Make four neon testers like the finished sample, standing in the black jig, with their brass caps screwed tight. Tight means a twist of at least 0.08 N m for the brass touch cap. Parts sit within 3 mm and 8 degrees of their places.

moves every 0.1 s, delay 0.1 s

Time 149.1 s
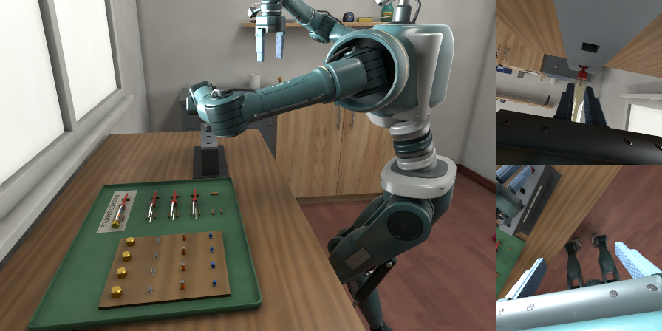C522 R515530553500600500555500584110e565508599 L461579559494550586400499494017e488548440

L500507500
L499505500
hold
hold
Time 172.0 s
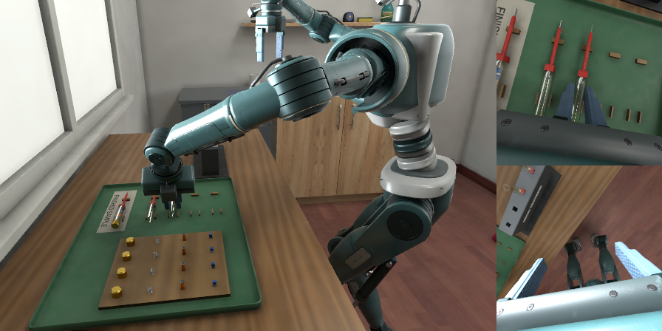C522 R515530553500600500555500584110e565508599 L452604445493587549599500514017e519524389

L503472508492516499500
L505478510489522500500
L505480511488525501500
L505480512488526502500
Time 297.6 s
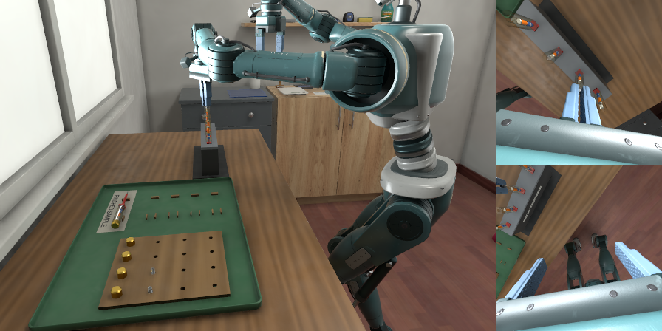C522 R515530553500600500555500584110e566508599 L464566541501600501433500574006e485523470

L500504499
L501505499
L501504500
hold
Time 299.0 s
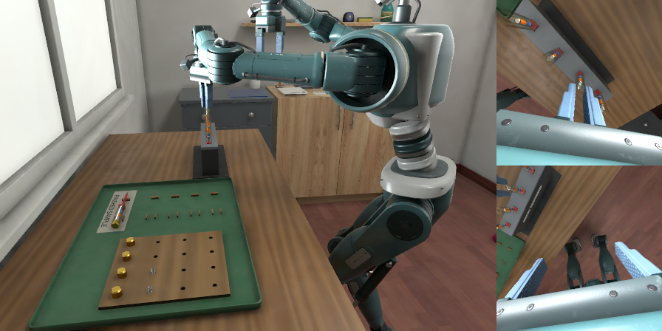C522 R515531553500600500555500584110e566508599 L464566541501600501433500574014e485523470

L499488478
L497491464
L496495454
L497498448500500500500
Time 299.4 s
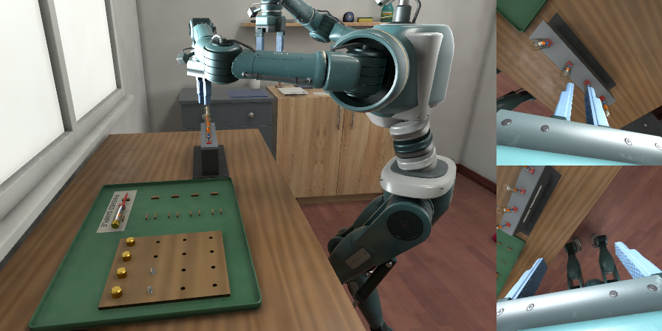C522 R515531553500600500555500584110e566508599 L463562527500600501433499574020e484522456

L496499445
L496498446
L496499446
L496502446
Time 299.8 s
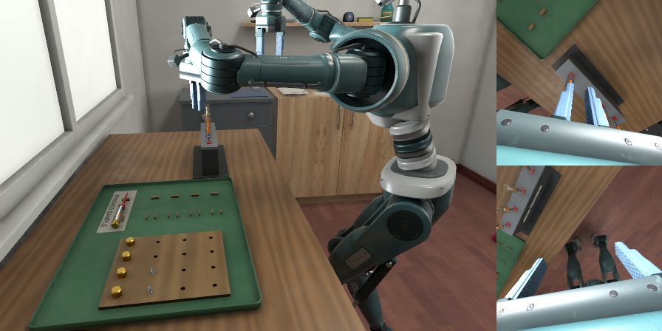C522 R515531553500600500555500584110e566508599 L462561503500600501433499574020e486524434

L497506446
L498511446
L496514446
L495516447
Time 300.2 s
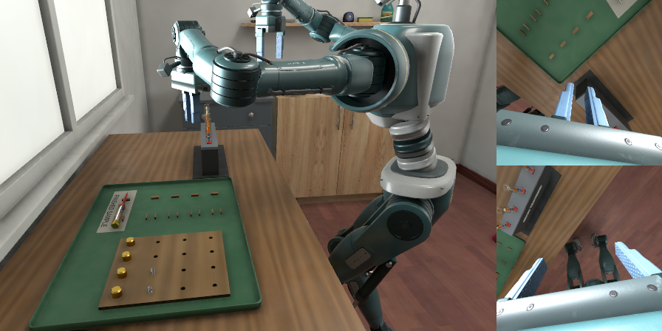C522 R515530553500600500555500584110e566508599 L461565479500600501433499574020e495526414

L496518447
L497519450
L496519450
L495518450
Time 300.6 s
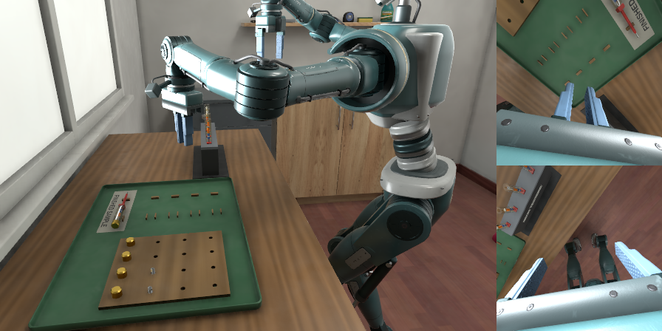C522 R515530553500600500555500584110e566508599 L459574456500600501433499574020e507528399

L496518449
L497518447
L496518445
L495518446
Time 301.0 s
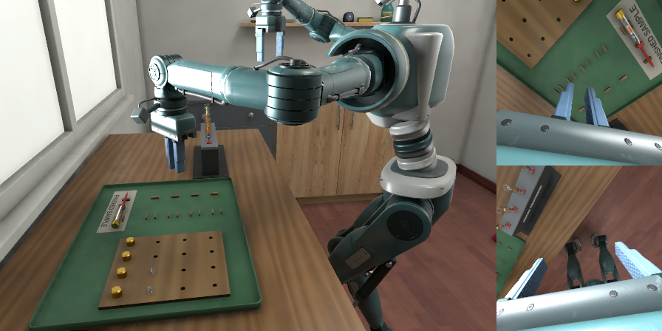C522 R515530553500600500555500584110e566508599 L457582433500600501433500574020e519526389

L496519448
L496518450e516499490
L496517449e513501492
L496516448e511500494
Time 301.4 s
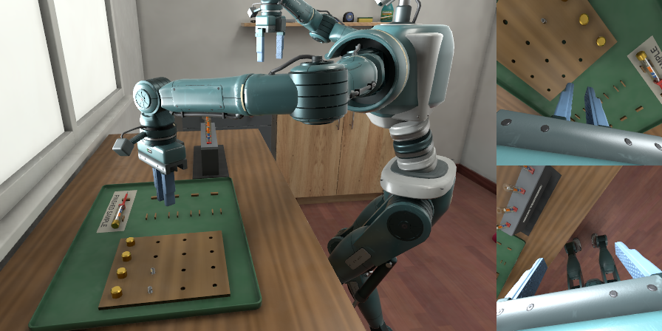C522 R515530553500600500555500584110e566508599 L456590409500600501433500574020e526525385

L497516449e508499496
L498516452
L498515462
L498515472
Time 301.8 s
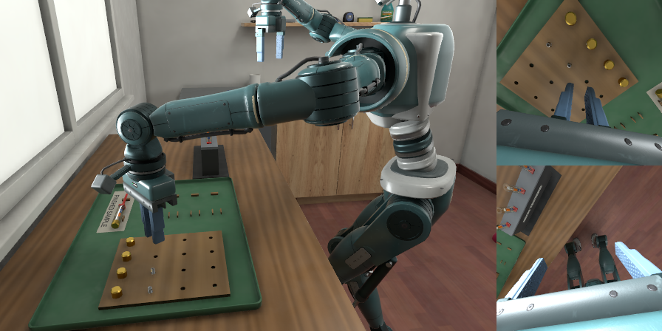C522 R515530553500600500555500584110e566508599 L455597389500600501433500574020e528525384

L498515484
L499512493
L500508498
L501504500
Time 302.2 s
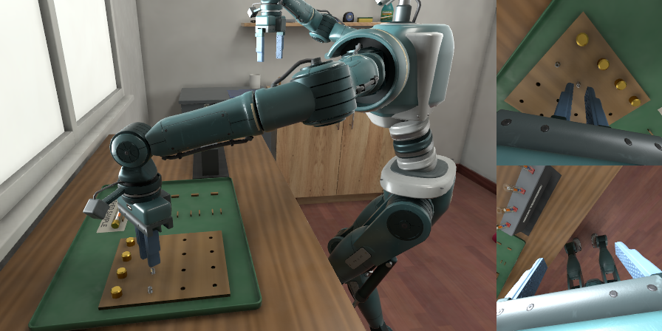C522 R515531553500600500555500584110e566508599 L454602385500600501433500574020e526526385

hold
hold
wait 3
L500504500
L500509500
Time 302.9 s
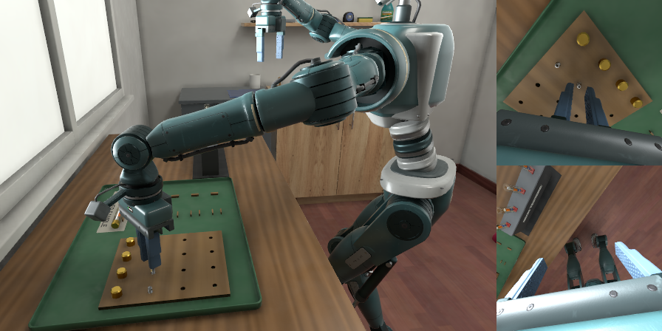C522 R515530553500600500555500584110e566508599 L455602385500600501433500574020e526525385

L500511500
L500510500
L500507500
L500504500
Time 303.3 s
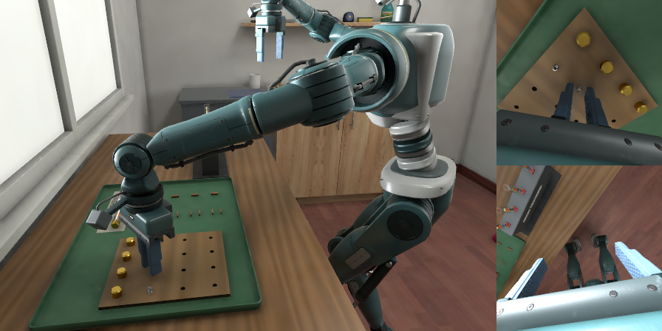C522 R515530553500600500555500584110e566508599 L455607385500600501433500574020e525526385

hold
hold
L500500501500500500480
hold
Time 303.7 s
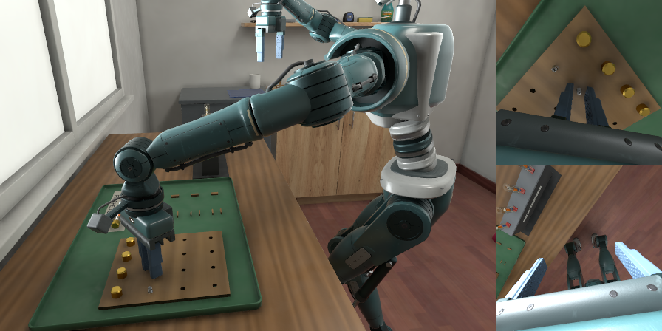C522 R515530553500600500555500584110e566508599 L455608385500600501433500574020e525526386

hold
hold
hold
hold
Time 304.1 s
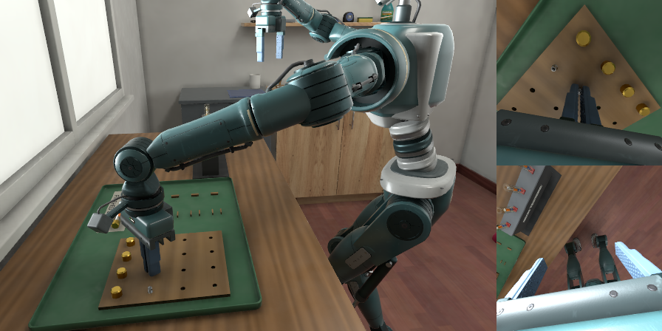C522 R515530553500600500555500584110e566508599 L455608385500600501433500574006e525526386

L500498500
L501492499
L501485501
L502478508
L502474517
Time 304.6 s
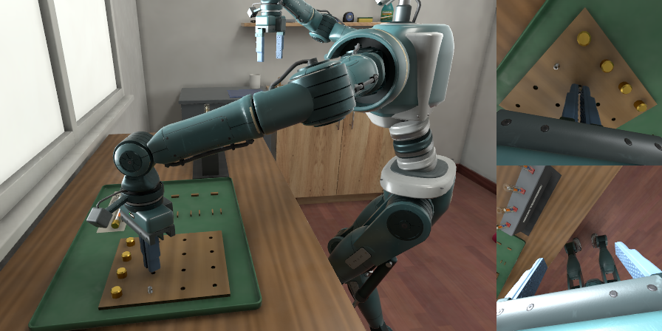C522 R515530553500600500555500584110e566508599 L455603385500600501433500574006e527525384

L503477531
L504481543
L504483550
L503483552e493505502
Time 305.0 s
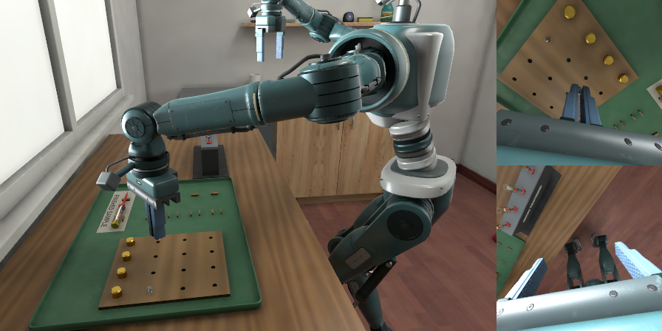C522 R515531553500600500555500584110e565508599 L456593400500600500433500574006e528524384

L503482552
L503481552
L504481550
L505481550
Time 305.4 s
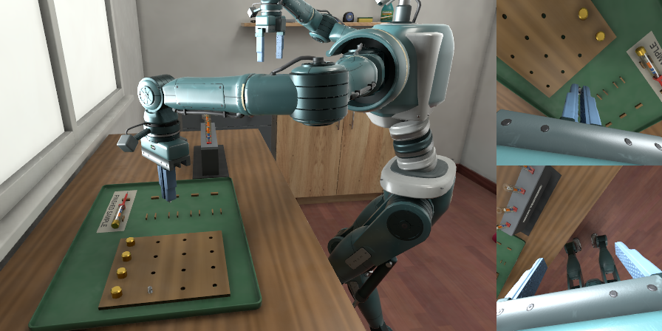C522 R515530553500600500555500584110e565508599 L458585423500600500433500574006e522526387

L505481550
L505482549
L505482549
L505482549
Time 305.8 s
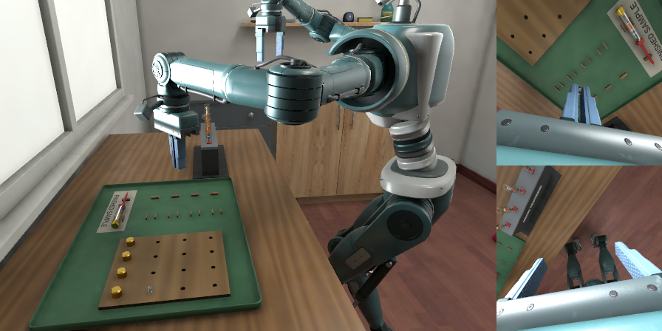C522 R515530553500600500555500584110e565508599 L460577445500600500433500574006e512527394

L506482551
L506484551
Re500501500 L504483551e472496533
L503482552
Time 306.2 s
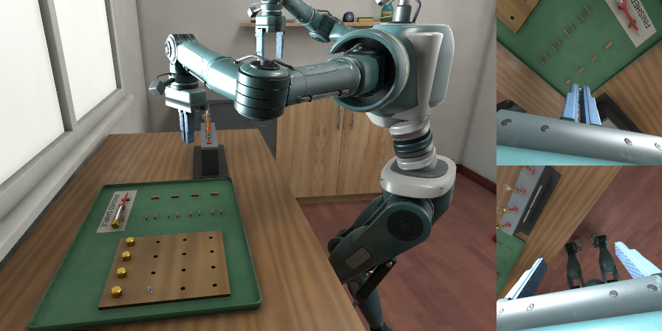C522 R515530553500600500555500584110e566508599 L462569468500600500433500574006e499527407

L503484552
L503487552
L504491553
L505495553
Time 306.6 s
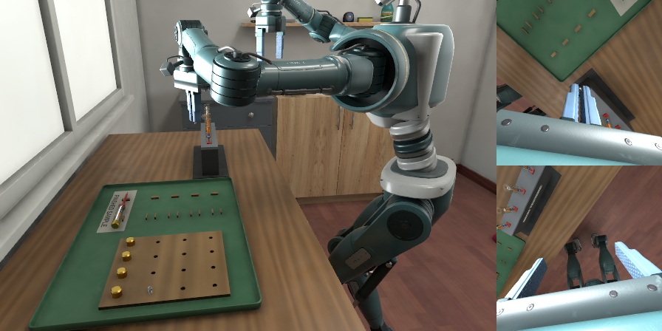C522 R515530553500600500555500584110e565508599 L463562491501600500433500574006e489525426

L505498554
L505501553
L505502549
L504503542
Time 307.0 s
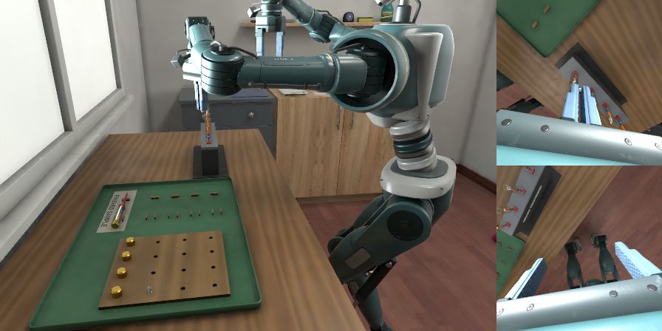C522 R515530553500600500555500584110e565508599 L465562514501600500433500574006e484524446

L503506529
L502508517
L501507507
L500505502
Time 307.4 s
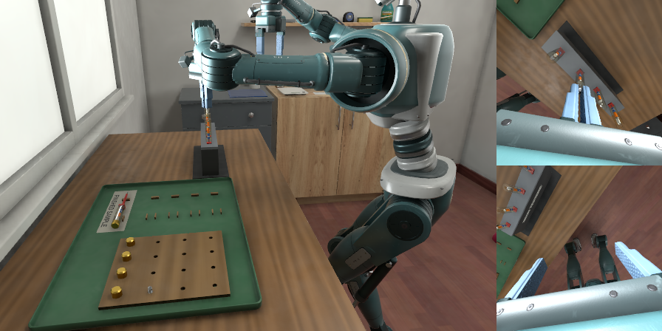C522 R515530553500600500555500584110e565508599 L466564525500600500433500574006e483525454

hold
hold
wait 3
L500501500
L500503499
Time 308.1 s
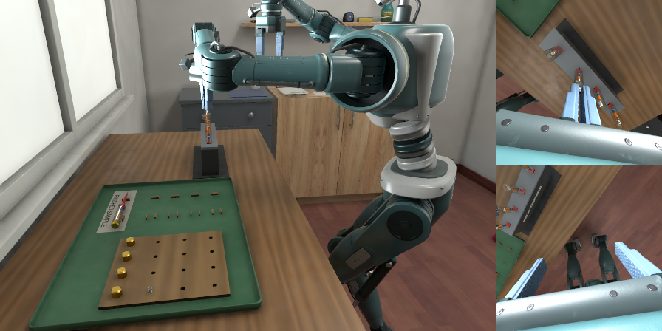C522 R515530553500600500555500584110e565508599 L466565525500600501433500574006e483525454

L499504498
L499504498
L500504499
L501504500
